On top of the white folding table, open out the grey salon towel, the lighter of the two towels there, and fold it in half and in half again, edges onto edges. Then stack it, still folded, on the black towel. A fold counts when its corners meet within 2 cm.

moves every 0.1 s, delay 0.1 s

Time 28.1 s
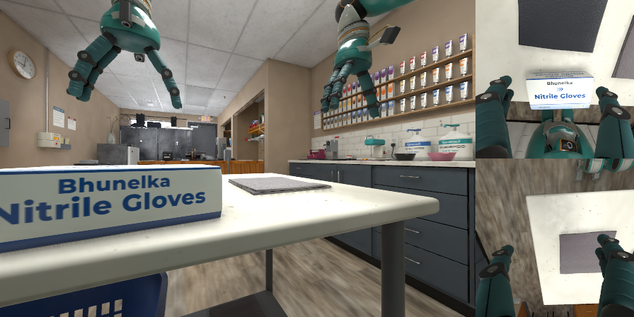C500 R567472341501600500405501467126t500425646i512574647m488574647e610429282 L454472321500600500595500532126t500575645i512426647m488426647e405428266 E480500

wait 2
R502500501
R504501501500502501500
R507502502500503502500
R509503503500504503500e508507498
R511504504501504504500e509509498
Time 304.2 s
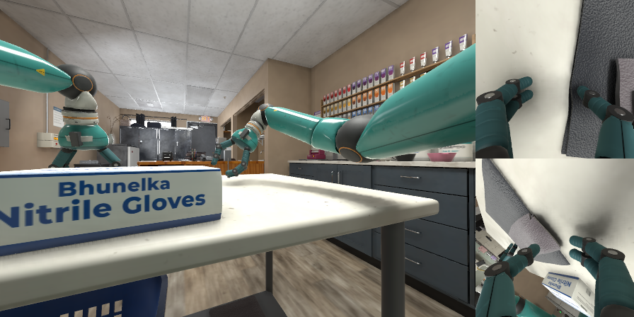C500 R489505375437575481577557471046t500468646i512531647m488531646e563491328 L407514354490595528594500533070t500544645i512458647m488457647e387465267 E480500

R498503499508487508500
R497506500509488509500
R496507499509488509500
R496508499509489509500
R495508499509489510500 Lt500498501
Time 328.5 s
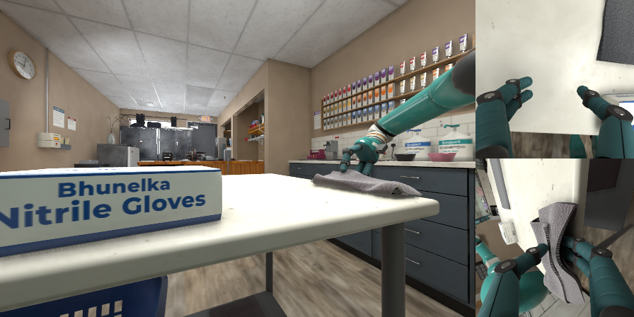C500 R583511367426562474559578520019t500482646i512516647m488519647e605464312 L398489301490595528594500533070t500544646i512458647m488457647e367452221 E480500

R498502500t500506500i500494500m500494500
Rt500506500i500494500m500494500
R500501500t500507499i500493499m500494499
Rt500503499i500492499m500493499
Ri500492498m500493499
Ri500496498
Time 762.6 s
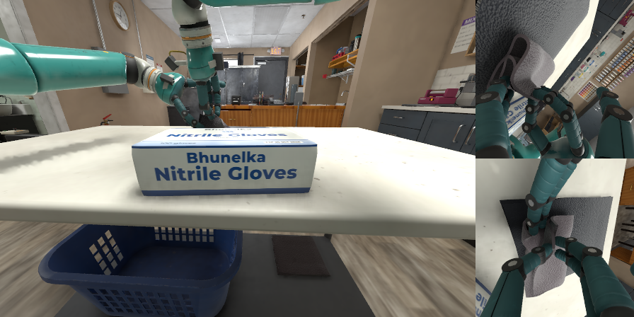C520 R482507360506590543514456589001t500488646i512507648m488507648e544464301 L481504369592539496536422551126t500575645i512426647m488426647e410489299 E503520

L506501507
L504501509
L502501509
L501501507
L501500506
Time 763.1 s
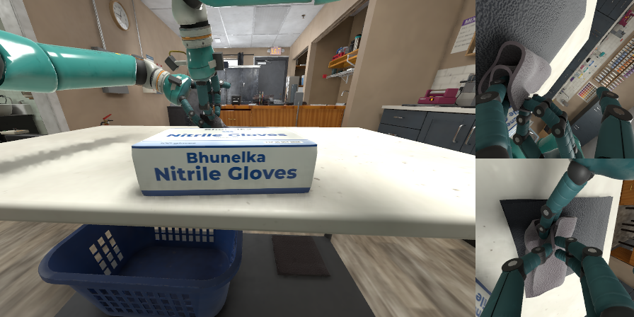C520 R485505361506590543514456589001t500488646i512507648m488507648e546462302 L486502373592539495536422551126t500575645i512426647m488426647e418485303 E503520

L500500505
hold
hold
hold
L500500501501499500500
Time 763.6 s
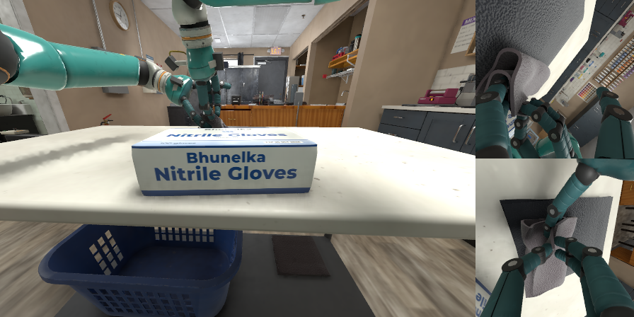C520 R485505361506590543514456589001t500488646i512507648m488507648e546462302 L487502375592539496536422551126t500575645i512426647m488426647e421483304 E503520

R500500501 L500500503
L500500504502498501500
R500501501 L500500505503497501500
R500501501 L499500505502497501500
R500501501 L499500505502498500500
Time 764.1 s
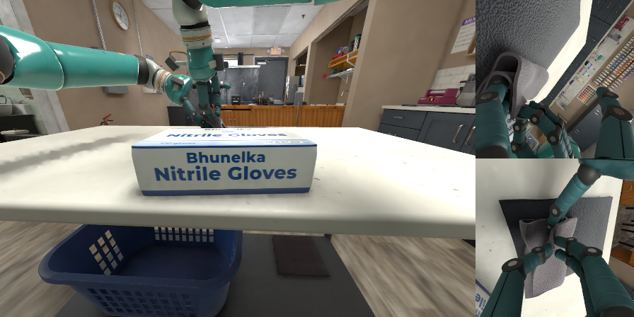C520 R485506361506590543514456589001t500488646i512507648m488507648e546462302 L486502377591540500535420549126t500575645i512426647m488426647e420484303 E503520

R500500502 L500500505503498500500
L500501505502497501500
R500500501 L499500504502497501500
R500501501 L499501503
L500500503501499500500
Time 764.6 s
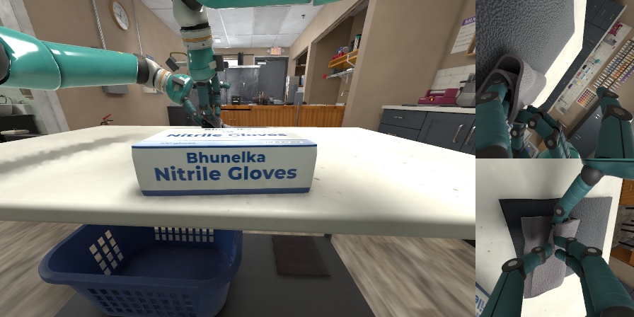C520 R485506362506590543514456589001t500488646i512507648m488507648e546462302 L486502380591541506534419548126t500575645i512426647m488426647e419484303 E503520

L501500502501499500500
L500500501
hold
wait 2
R498501499501500500500
R497502498502499500500
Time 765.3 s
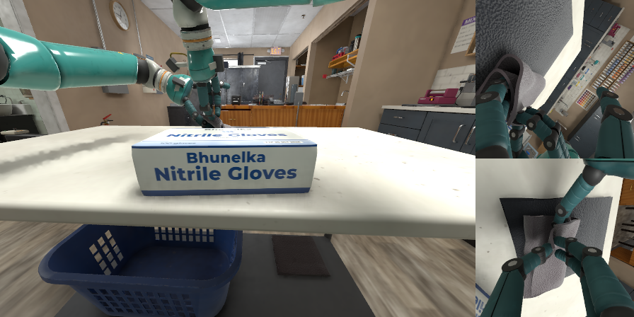C520 R485506362506590543514456589001t500488646i512507648m488507648e546462302 L486502380591541507533419548126t500575645i512426647m488426647e419484303 E503520

R495503497503499499500
R495504497504499499500
R494505496504498499500
R495505496505498499500
R494504496505498500500
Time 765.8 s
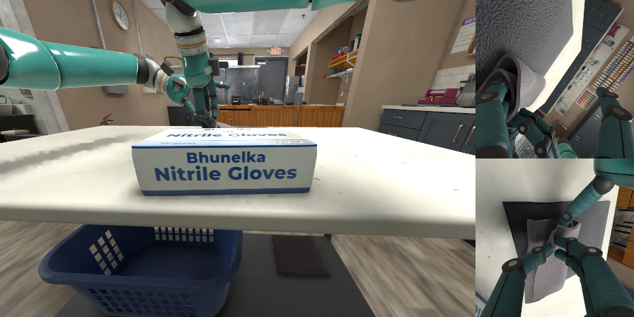C520 R482508361507587549512451586001t500489646i512507648m488507648e546463302 L486502380591541507533419548126t500575645i512426647m488425646e419484303 E503520

R495505496505499500500
R496505497504499499500i500487494e502507499 Lm500502501
R497504497504499499500
R497503497503499500500 Lm500504502
hold
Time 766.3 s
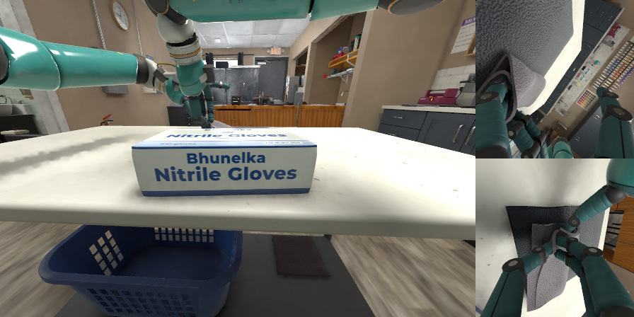C520 R480510359507582556509443582001t500489646i512508648m488506647e546466302 L486503380591541507534419548126t500575645i512426647m488423645e419484303 E503520

R498501499500499500500 Lm500505502
R498501499500499500500 Lm500506503
Lm500507503
R499500499
Lm500508503
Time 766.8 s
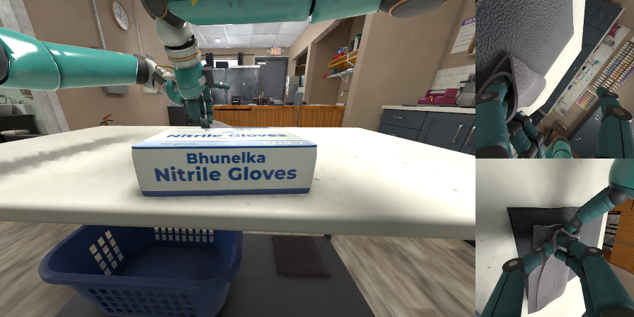C520 R480511359506581558509442581001t500489646i512509648m488506647e547466302 L486503380591542507534419548126t500575645i512426647m488424646e419484303 E503520

R499500500
R500500501 Lm500508503
R502499502 L501499500
R502499503 L499499499
R502499503 L497499499
L494499500m500504501
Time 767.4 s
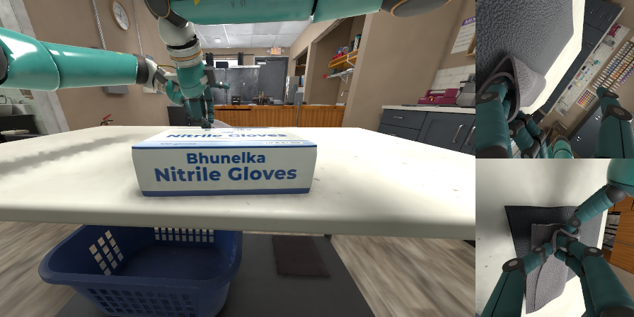C520 R481510360506581558508442581001t500489646i512508648m488506647e547466302 L486503380591541507534419547126t500575645i512426647m488428648e418484303 E503520

L491499500m500502500
L490499499
L490500499i500499499m500498499
L491500500m500497499
L491500500i500499500m500496499
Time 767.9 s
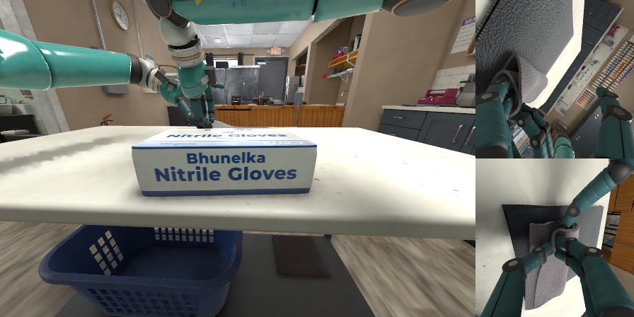C520 R481510360506582558508442581001t500489646i512507647m488507647e547466302 L481502380591541507533418547126t500575645i512427647m488431648e416484302 E503520

L491499500m500496499
L491499500
L491499500
L492498500i500501500
L492497499
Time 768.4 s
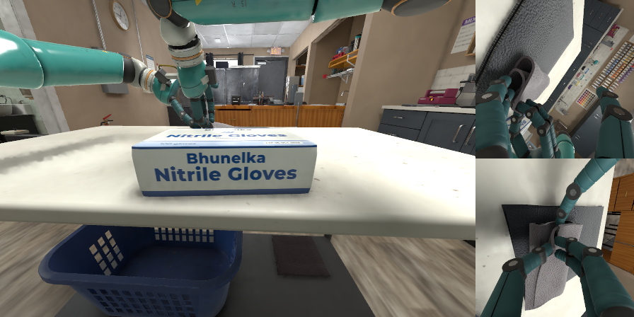C520 R481510360506582558508442581001t500489646i512507647m488507647e547466302 L477502380591541507533418547126t500575645i512425647m488427647e414483302 E503520

L492497499
L493498499
L494498499
L496499500
L497500500
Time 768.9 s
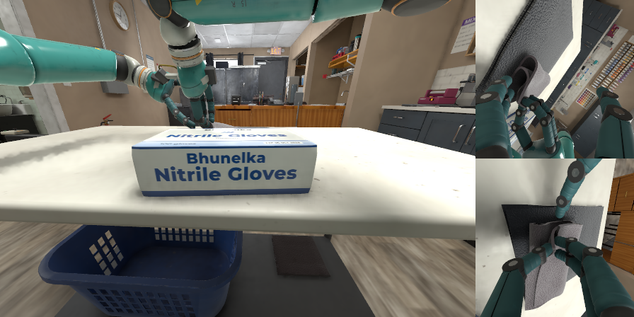C520 R481510360506582558508442581001t500489646i512507647m488507647e547466302 L473500379591541507533418547126t500575645i512426647m488427647e412483301 E503520

L499500500
hold
hold
R499501500501500500500 L499499500
R498502499503500500500 L498499501
R497504497504501499500 L497499501
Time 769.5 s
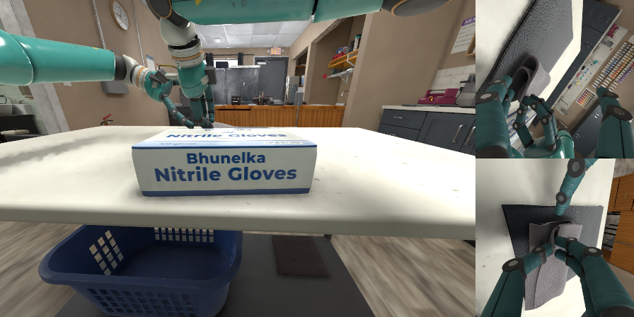C520 R481510360506581558508442581001t500489646i512507647m488507647e547466302 L472500379591541507533419547126t500575645i512426647m488427647e412482301 E503520

R497504497504502499500 L496499501
R497504497505502500500 L495498501
R497505497505501500500 L496498502
R497505497504501499500 L496498501
R497504497504502499500 L497499501
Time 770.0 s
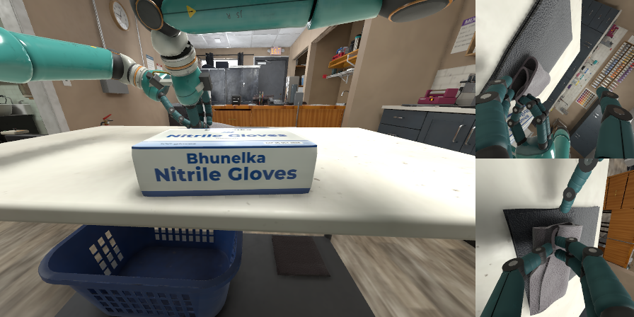C520 R479513359508576565510435575001t500489646i512507647m488507647e546467301 L470499380591541507533418547126t500575645i512426647m488427647e413481301 E503520

R496504497504502499500 L496499501
R496505497504502499500 L497498500
R497505497503502500500 L497498500
R498503497503501500500 L497499500
R498502498
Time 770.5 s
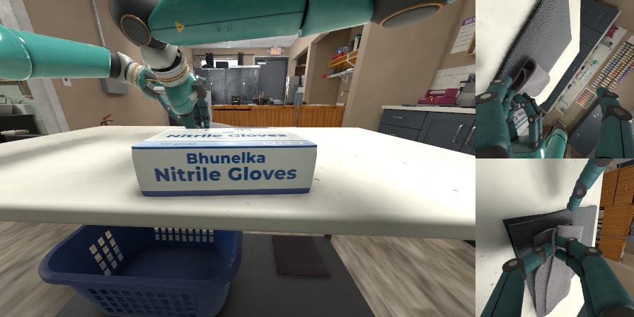C520 R477515357511571569511430570001t500489646i512507647m488507648e543469301 L468499380591541507533419547126t500575645i512426647m488427647e413480302 E503520

R499502499501501500500
L499500500
R500500500
hold
hold
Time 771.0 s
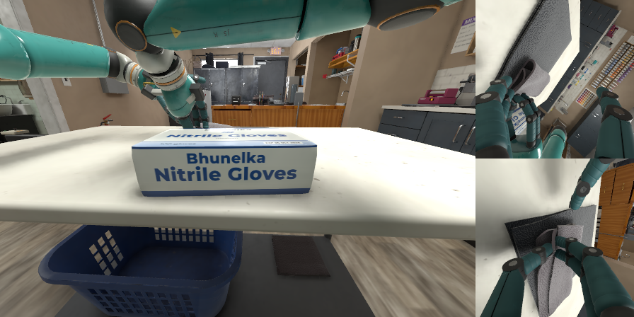C520 R477515357512570571512428569001t500489646i512507647m488507648e543469301 L467498380591541507533419547126t500575645i512426647m488427647e413480302 E503520

R501499501499499500500 L500501499501502501500t500490501i500508500m500508500
R501498503 L500501497503503503500t500487501i500512500m500511500
R502497503498500500500 L501501496504503503500t500488500i500511500m500511500
R502497503498500500500 L500502496504502502500t500492499i500511499m500510499
R502497503498499500500 L500503497503502502500t500494499i500511499m500510499
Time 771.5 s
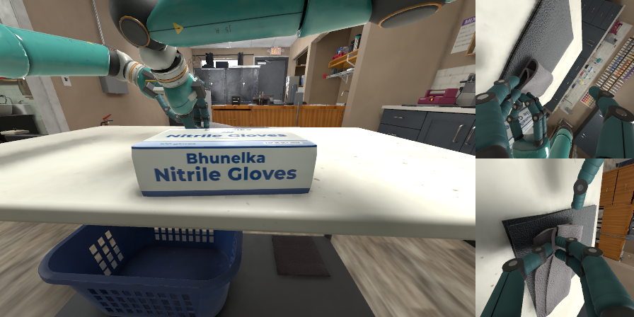C520 R478514358512571569512430570001t500489646i512507647m488507648e543469301 L467499379590544506538418542107t500562646i512439647m488438647e412480301 E503520

R502498503498499500500 L500502497503503503500t500495500i500511500m500511500
R502498503498499500500 L500502496503503503500t500494500i500512500m500512500
R501497503498499500500 L500502496503503503500t500493500i500513500m500512500
R502496503497500501500 L500503496503503502500t500492500i500512500m500512500
R503496503496500501500 L500502497503503502500t500491500i500512500m500512500
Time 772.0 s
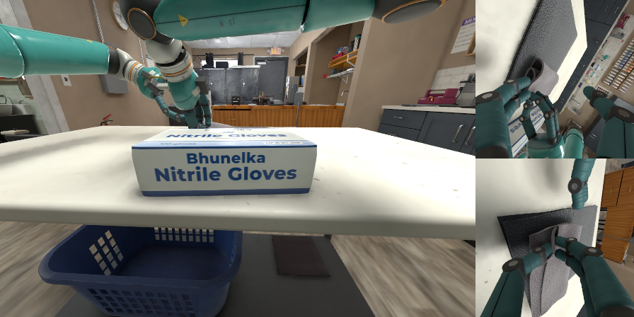C520 R478513359510574566510433573001t500489646i512507647m488507648e544468301 L467500377588548504544417535080t500553646i512457646m488456647e410480301 E503520

R503497503496499501500 L500503497503504502500t500491500i500512500m500512500
R503496503497499501500 L500502496503504502500t500491500i500511500m500511500
R504496503496499500500 L501503496503504502500t500491500i500505500m500505500
R503496503496499500500 L500503497503504502500t500489500i500504500m500505500
R503497503496500501500 L500503497503504502500t500488500
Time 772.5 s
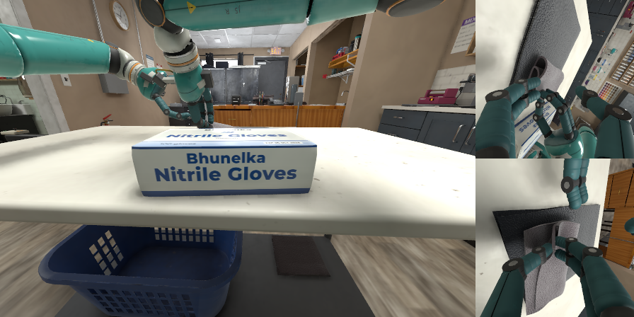C520 R480511361509579561510438578001t500489646i512507647m488507648e546466301 L467502375586551501549417527053t500540646i512470647m488469647e410480300 E503520

R503497503496500501500 L500503496503503502500t500498500i500503500m500504500
L500503496503503502500t500495499i500506499m500506499
L500503497503504502500t500498500i500501500m500501500
L500503498503504502500t500492499i500503499m500503499
L501503497503504502500t500498500i500497500m500497500
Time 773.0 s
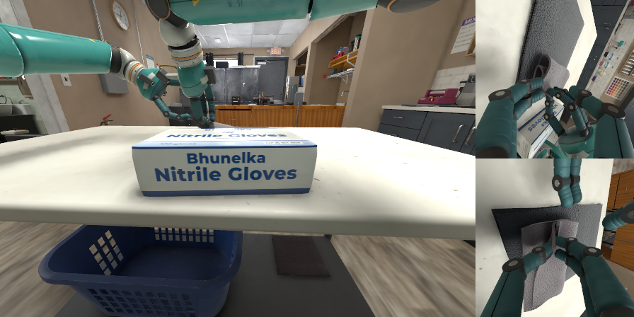C520 R478512361507581558510442581001t500489646i512507647m488507648e544467301 L465506372584554498554418519039t500531645i512475646m488475646e408482299 E503520

L500503497503503502500
L499503497503503502500i500497501
L500503497503504502500
L501503497503504502500
L501503498503503502500
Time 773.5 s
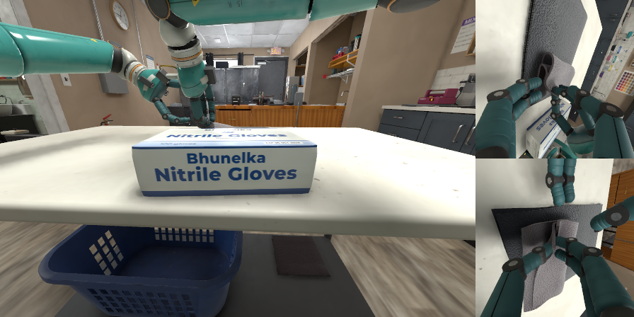C520 R481510362508581558511442581001t500489646i512507647m488507648e546465302 L467505372581558495558419510040t500529645i512472647m488472646e410480300 E503520

L499503498504503502500
L499503498504503501500
L500503498503504501500
L501503498503504502500
L501503498503503502500
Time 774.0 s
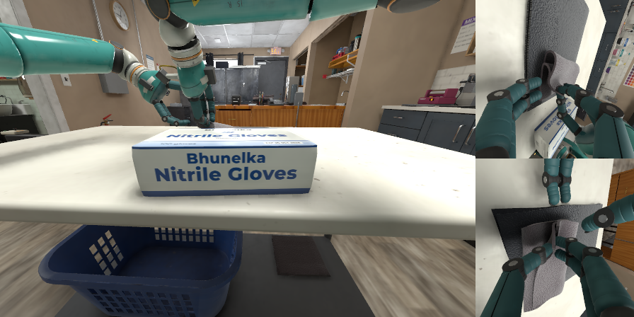C520 R478512361507581558510442581001t500489646i512507647m488507648e544467301 L464509370579560494561420502040t500529645i512472647m488472646e407482299 E503520

L500503498503503501500
L499503498503503501500
L500502499502502501500
hold
hold
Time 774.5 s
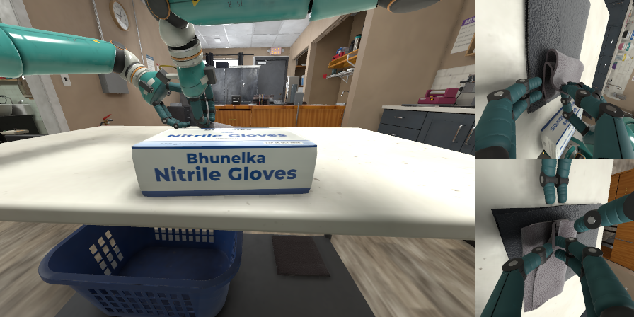C520 R481510362508581558511442581001t500489646i512507647m488507648e546465301 L467509370578563494562422495040t500529645i512472647m488472646e409481300 E503520

hold
R499501500498501501500 L499499503500499500500
R498502499496501503500 L498499506500497500500
R497503498494502504500 L497499508500496500500
R497504498492503505500 L497499510500495500500
R496505498492503505500 L497499511500495499500
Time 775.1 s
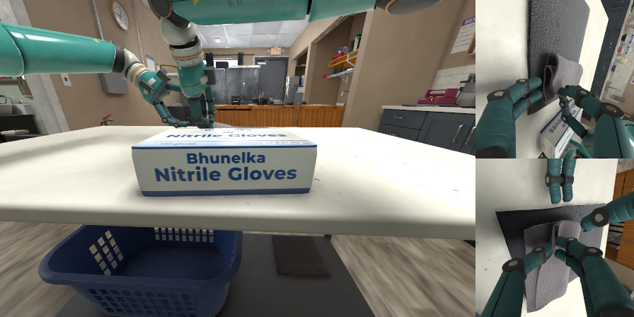C520 R480511361506584553514447583001t500489646i512507647m488507648e545466301 L466508372578563496562422497040t500529645i512472647m488472646e410480300 E503520

R497504499492503505500 L498500512500495499500
R497504500492502506500 L500500514500494500500
R497503500493500506500 L501500515500494501500
R497504500493499506500 L502500516500494500500
R498504500493499506500 L503500516501493500500
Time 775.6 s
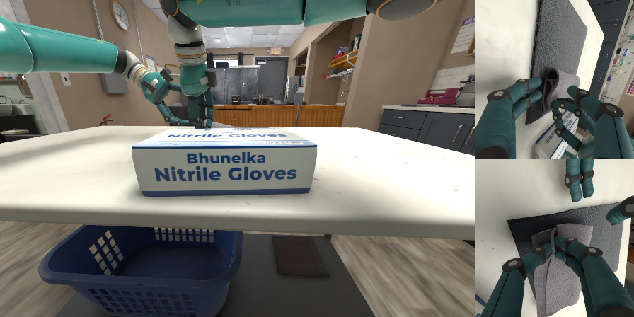C520 R478513360499592540522461590000t500489646i512506647m488507647e544467301 L466508379578562504562422504040t500529645i512472647m488472646e414478302 E503520

R498504500493498506500 L504501516501493500500
R498503501492498506500 L504501517500494500500
R498504501492499505500 L505500517500493500500
R498504501493499504500 L506501515500493500500
R498503501495499503500 L505502512500494500500
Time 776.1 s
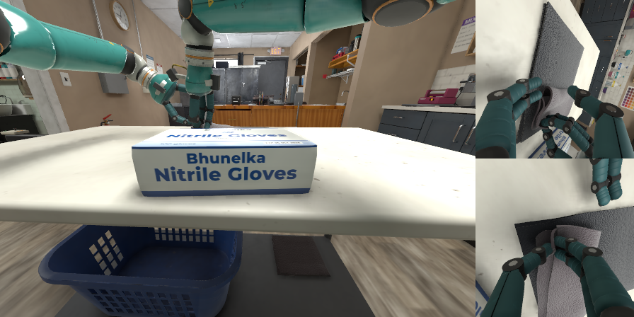C520 R477515361488596526523477594000t500489646i512506647m488506647e543468301 L468508388577562514561421511040t500529645i512472647m488472646e421475305 E503520

R499502500496499502500 L505501511500495501500
R500503500496499501500 L504500508500496501500
L503500506501497500500
R499502500499500501500
hold
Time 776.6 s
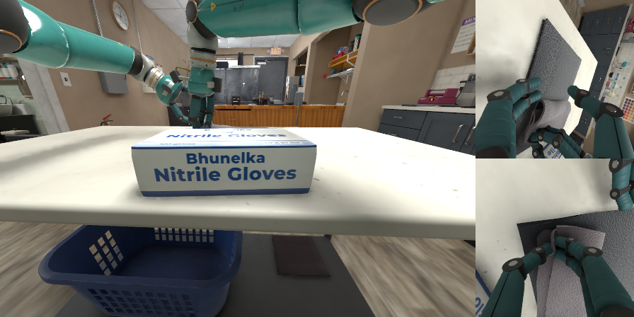C520 R476516361484597519522485596000t500489646i512507647m488506647e540468300 L470509393576562520560422516040t500529645i512472647m488472646e426474307 E503520

hold
hold
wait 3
R500503501
R500505501
R500506500
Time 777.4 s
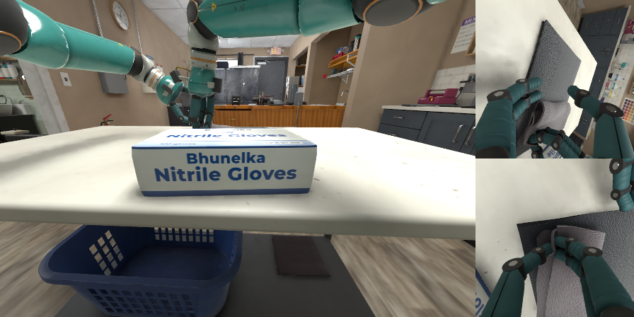C520 R476516361484597519522485596000t500489646i512507647m488506647e541469300 L470509393576562521560422516040t500529645i512472647m488472646e426474307 E503520

R500499500
hold
hold
hold
hold
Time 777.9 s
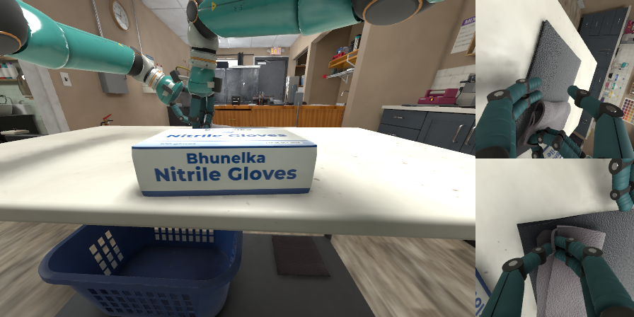C520 R476516361484597519522485596000t500489646i512507647m488506647e541468300 L470509393576562521560422516040t500529645i512472647m488472646e426474306 E503520

hold
R500501501
R501499501500501499500
R501498502
R502499504
R503500505499500500500
R503500505
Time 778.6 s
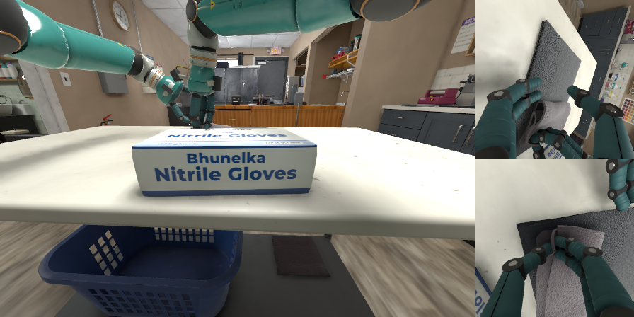C520 R477515362485597519523485596000t500489646i512507647m488506647e540468300 L470509393576562521560422516040t500529645i512472647m488472646e426474307 E503520

R502501505
R501502504
R501502503
R502503502
hold
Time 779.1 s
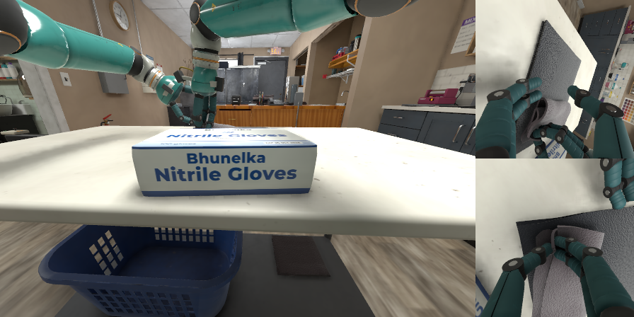C520 R477515364484597518523486596000t500489646i512507647m488506647e538467300 L470509393576562521560422516040t500529645i512472647m488472646e426474307 E503520

R501503501
hold
hold
hold
R501502499t500513494i500491496m500491496
R500502498t500502497i500502498m500502498
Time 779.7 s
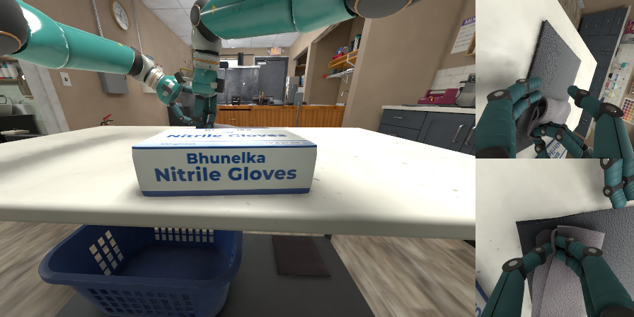C520 R478516364484597518523486596000t500489646i512507647m488506647e538467300 L470509393576562521560422516040t500529645i512472647m488472646e426474307 E503520

R500502497t500490499i500514500m500514500
R500502497500500500500t500485500i500518500m500518500
R500502497t500485500i500517500m500519500
R499501497t500492500i500509500m500517501
R499501497m500513501
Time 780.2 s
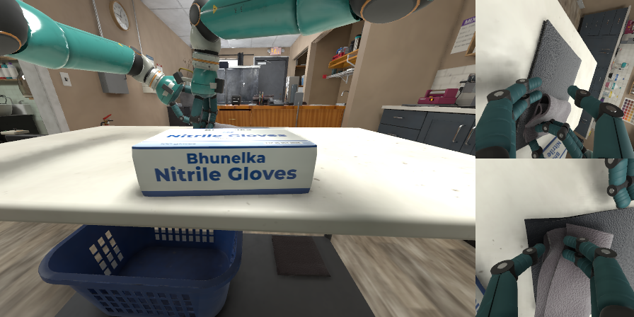C520 R478516362485597518523485596030t500475646i512523647m488521645e540468300 L470509393576562521560422516040t500529645i512472647m488472646e426474307 E503520

R499501497500500501500m500510501
R500501497
R500501498m500504501
R499501498m500502501
R499501497m500500501
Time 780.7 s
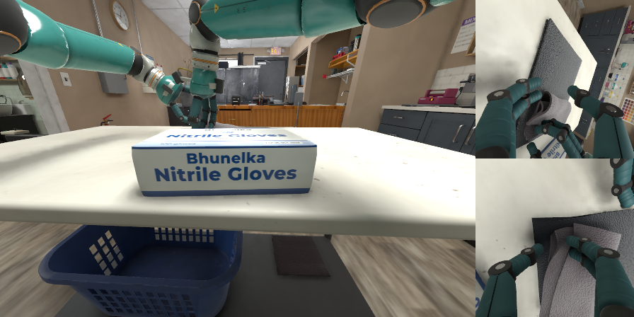C520 R477516361484597519523485596037t500474645i512525647m488531646e542469301 L470509393576562521560422516040t500529645i512472647m488472646e426474307 E503520

Rm500499501
Rm500497501
Rm500495500
Rm500494500
Rm500493499 L500500500499499500500
R499497499m500493499 L498499499494496499500
R499494499m500492499 L495497498490492497500
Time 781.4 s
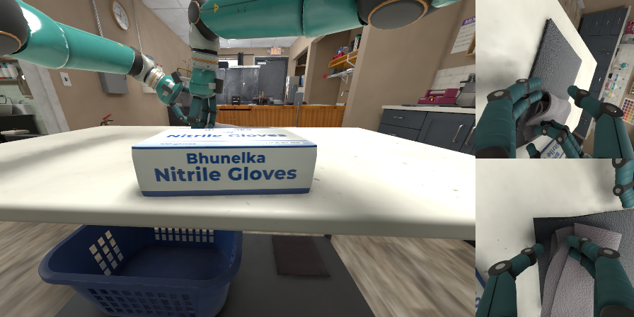C520 R477517360484597519523485596037t500474645i512525647m488530647e542469301 L470509393576562521560422517040t500529645i512472647m488472646e426474306 E503520

R500492500 L495496497488491496500
R500492500 L495497497487490497500
R500492500 L496497497487490497500
R500492500m500501500 L495497497487490497500
R500492501m500502500 L495497497487490497500
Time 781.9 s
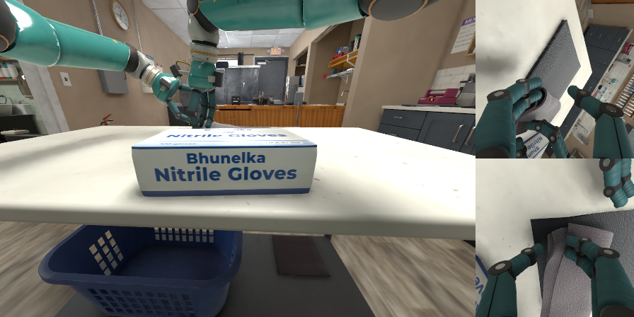C520 R477513360484597518523486596033t500474645i512525647m488522647e542467301 L468507392576562520550425543040t500529645i512472647m488472646e422474306 E503520

R500492501m500503500 L496497497487491497500
R500492500m500502500 L496498497487491497500
R500492499501499500500 L496497497487490497500
R502494499502498499500 L496497497487490497500
R505496498502497498500 L496497497487490497500
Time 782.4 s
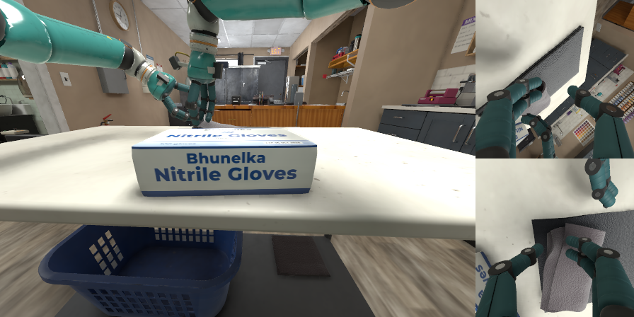C520 R477508360484597519523485596034t500474645i512525647m488525647e542464301 L465506390575563518536437569040t500529645i512472647m488472646e420473305 E503520

R506496497502496498500 L497497497487490497500
R506496497503495498500 L497498497487490497500
R506497497503495498500 L497499498487490497500
R506497497503496497500 L497499498487491497500
R506496497503496497500 L498498498487491497500
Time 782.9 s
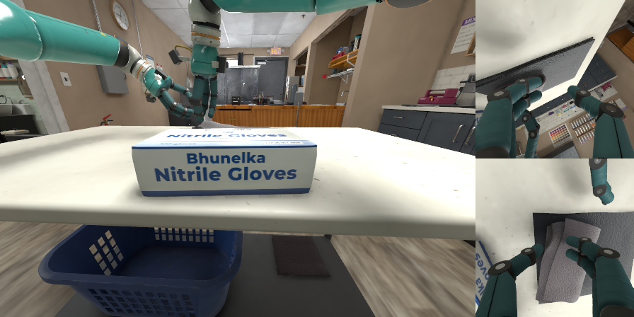C520 R480506358486596523514480597034t500474645i512525647m488525647e547464302 L463504389576563517518455587040t500529645i512472647m488472646e417473304 E503520

R505496497503496498500 L498498498487490498500
R506497497502496498500 L498499498487490498500
R506496497502496498500 L499500498487490498500
R505496497503496498500 L499500498487490497500
R506496498503496498500 L499499498487490497500
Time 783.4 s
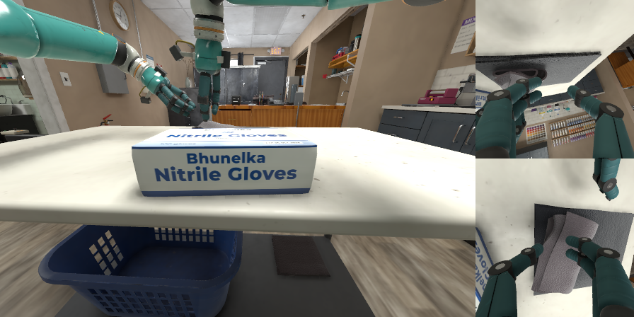C520 R483504357488596526506474596034t500474645i512525647m488525647e552463302 L462504388575564515499478598040t500529645i512472647m488472646e417472304 E503520

R506496497503496498500 L499500498487490498500
R506497497503496497500 L500500498487490498500
R506497497502495497500 L500500498487490498500
R505496497502495498500 L500500498487490498500
R506496497503496498500 L501500498487490498500
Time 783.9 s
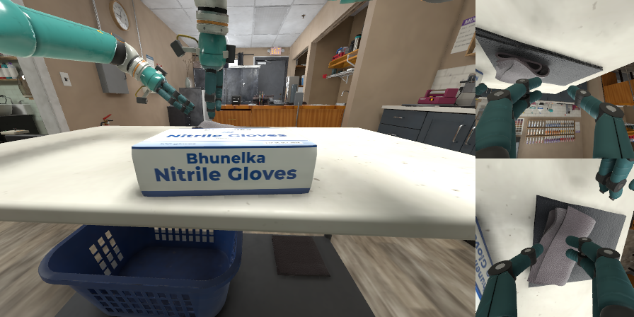C520 R486502355490595531497469595034t500474645i512525647m488525647e556462303 L462504387575564514479503598040t500529645i512472647m488472646e416472304 E503520

R506497497503496498500 L502501499487490498500
R505497497503496498500 L502502499487490498500
R506497498503496498500 L502502499487490498500
R506497497502496497500 L502502499487490498500
R506498497502496497500 L502502499487490498500
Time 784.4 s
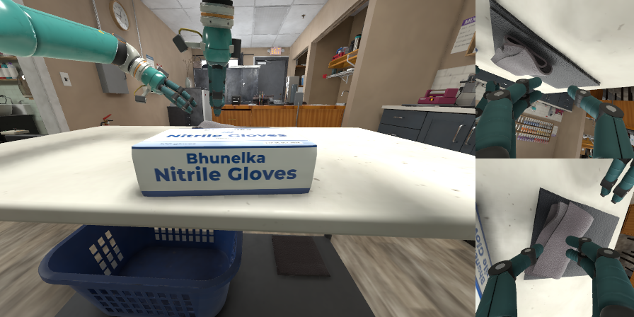C520 R490501354491593536488464592034t500474645i512525647m488525647e561461303 L463504386575565513462527588040t500529645i512472647m488472646e416472304 E503520

R505498498503495498500 L503502499487490498500
R506498498503495499500 L503502499487490498500
R506498497502495500500 L504502499488490498500
R506499498501495501500 L504503499488490498500
R506500498501495501500 L504504499487490499500
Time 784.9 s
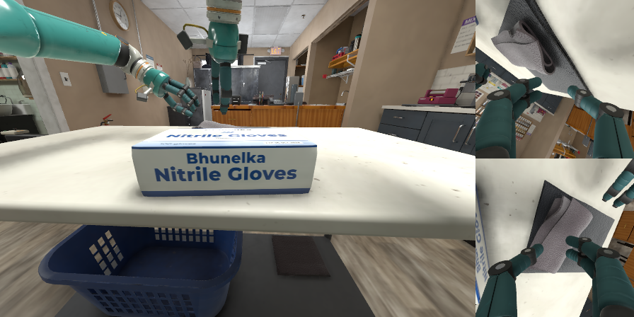C520 R493499352491592539479460589034t500474645i512525647m488525647e566461302 L465505385575565511448549570040t500529645i512472647m488472646e417472304 E503520

R507500498502495500500 L504503499487490499500
R506500498502495500500 L504503499487490499500
R506500499501495501500 L504504499487489498500
R506500499501495501500 L505504500487489498500
R507500498502494501500e512506498 L505504500487490499500
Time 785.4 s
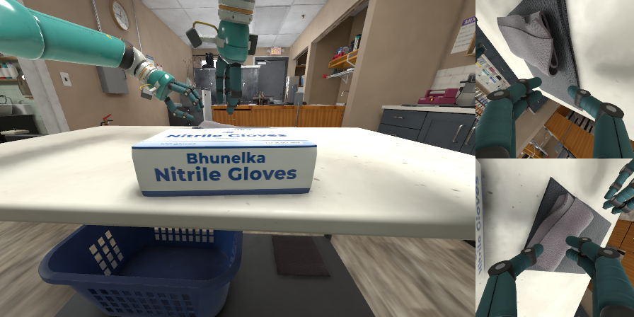C520 R496499351486590541471457585034t500474645i512525647m488525647e572462302 L467507385575565510438565544040t500529645i512472647m488472646e418473304 E503520

R506500498502494501500 L506503499487490499500
R507501499502495500500 L505504499487490499500
R506501499502495500500 L504505499487490499500
R506500499501495501500 L506503500488490498500
R507500499501495501500 L506504500488489499500
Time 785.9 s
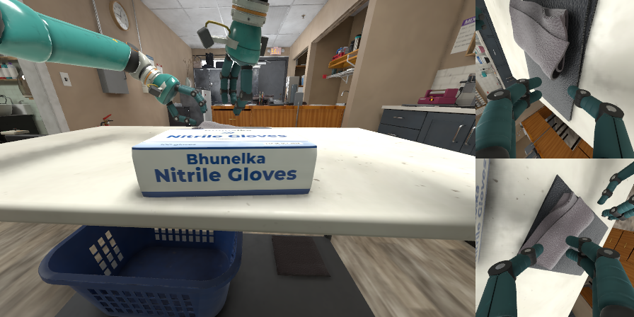C520 R499500350481589542463454580034t500474645i512525647m488525647e579464300 L469509385575566508434573514040t500529645i512472647m488472646e420473305 E503520

R506501498501495500500 L505504500488490499500
R504501499501497500500 L503502500492494499500
hold
hold
hold
